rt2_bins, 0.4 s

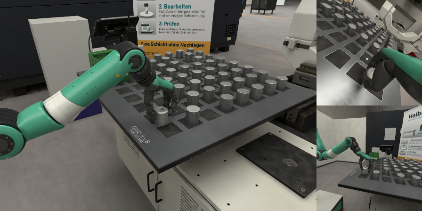R 706 -10 39, 0 0 -100, 99 14 0, 41, tips 21 27 153, 30 87 155, 5 90 154. Camera 348 -587 439, 46 75 -48, 85 -53 -2

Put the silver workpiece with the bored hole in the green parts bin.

0 128 131 158 128 128 128 200 128 128 128 128 128 128 128 128 128
